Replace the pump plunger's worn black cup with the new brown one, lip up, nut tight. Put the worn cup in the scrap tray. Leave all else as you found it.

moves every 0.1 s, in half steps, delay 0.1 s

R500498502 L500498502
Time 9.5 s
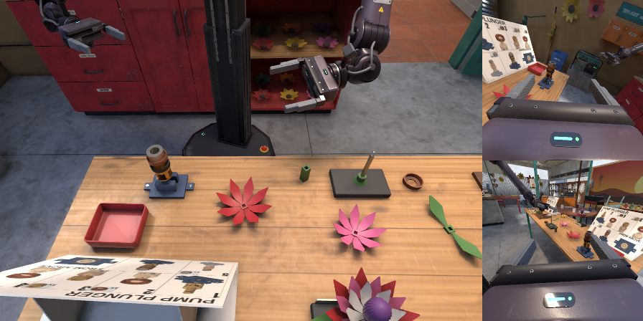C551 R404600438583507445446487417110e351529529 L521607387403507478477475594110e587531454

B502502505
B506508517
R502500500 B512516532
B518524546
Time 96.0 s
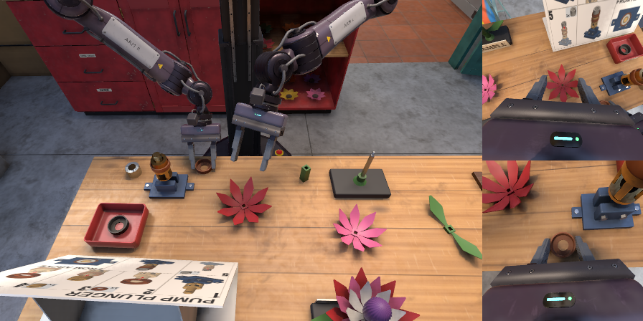C551 R469667376500580441400500500050e409557410 L502628346473577442409500542062e584575437

R502484502
R502466502
R498438498
R493416496
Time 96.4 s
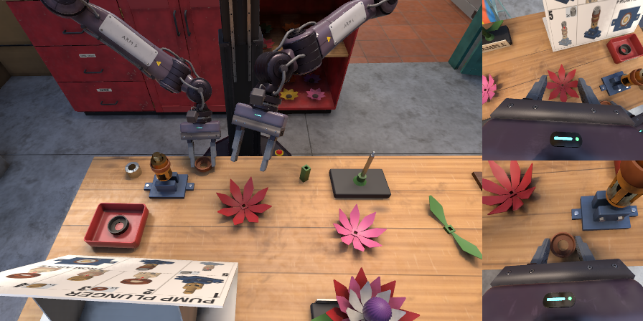C551 R469662376500581441400500500050e405553409 L502628346473577442409500542062e584575437

R488406491
R480404487
R470408479
R461414473
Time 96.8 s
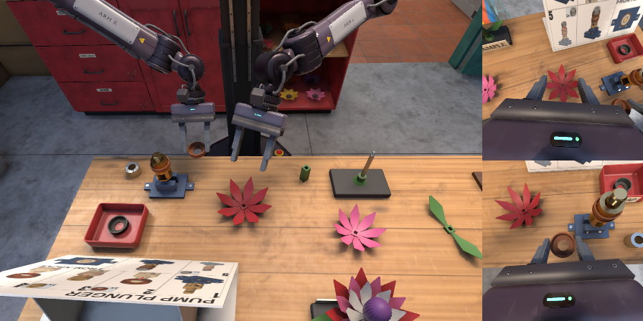C551 R465641373500581441400500500050e392541413 L502628346473577442409500542062e584575437

R448424466
R439440460
R436464457
R440486458
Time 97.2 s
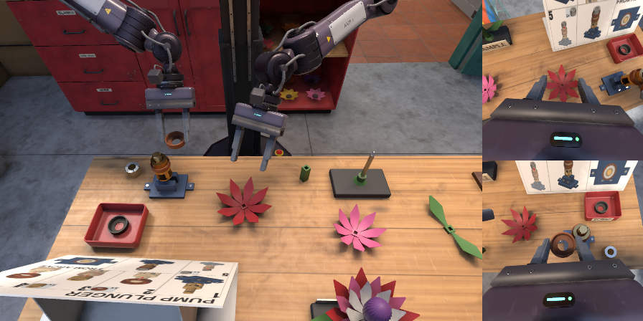C551 R453627365500580441400500500050e381531422 L502628346473577442409500542062e584575437

R459504471
R480514487
R495512497
R500504502
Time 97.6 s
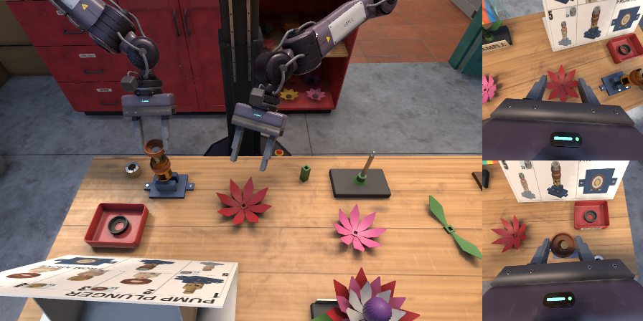C551 R445628359500581441400500500050e380530423 L502628345473577442409500542062e584575437

hold
hold
R502506502
R502514502
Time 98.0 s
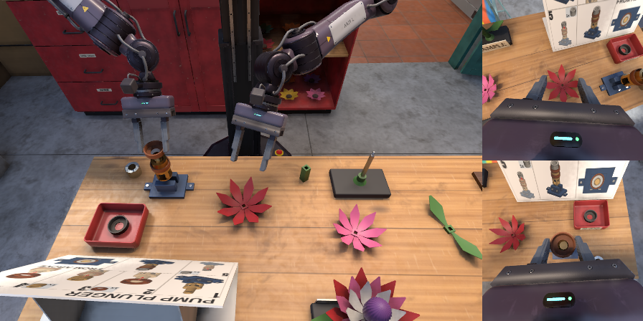C551 R445628359500580441400500500050e380530423 L502628346473577442409500542062e584575437

R502520502
R502520500
R502520502
R501520504
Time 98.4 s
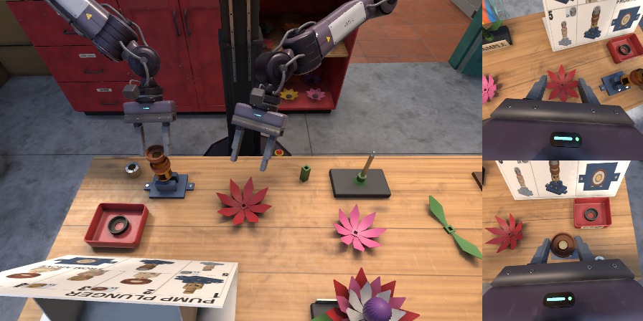C551 R445633359500580441400500500050e382532422 L502628346473577442409500542062e584575437

R501512504
R502502502
hold
hold
R502500502500500500514
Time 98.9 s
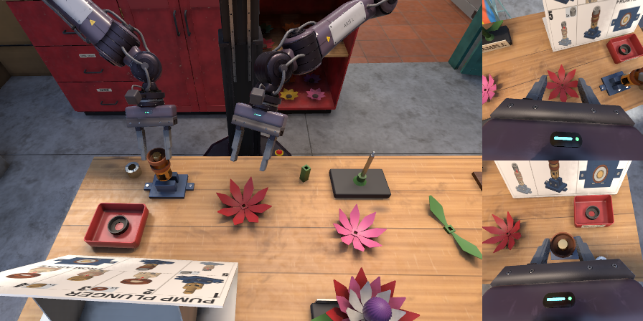C551 R445635359500580440400500500050e382533422 L502628346473577442409500542062e584575437

R502500502500500500511
hold
hold
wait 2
R502488500
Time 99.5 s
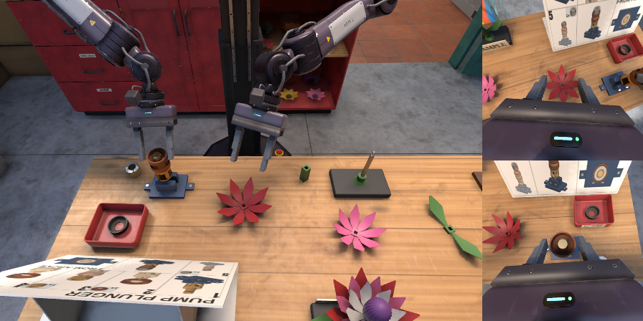C551 R445636359500580441400500500061e382533421 L502628346473577442409500542062e584575437

R502474500
R490456506504500501500
R471440518512500501500
R449450528523500499500
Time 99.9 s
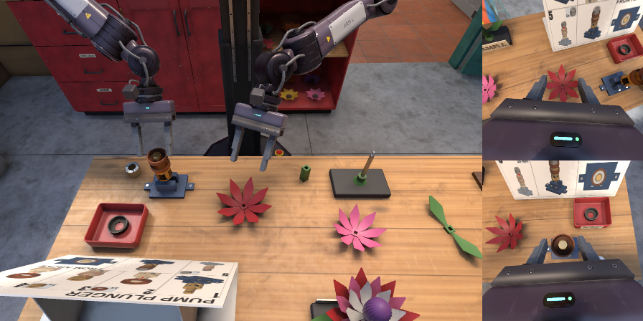C551 R443629360500582443400500500061e378528426 L502628345473577442409500542062e584575437

R426482539531502499500
R417516543537504500494
R423546542539504500500
R437570535539502500500e510508475
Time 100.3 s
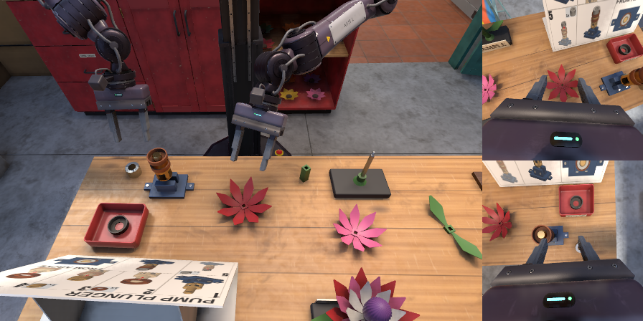C551 R427627367500593463400500501060e375522432 L502628346473577442409500542062e584575437

R454584531537502500500e522522454
R468588524535502500500
R481590520533502499500
R491576514524502501500
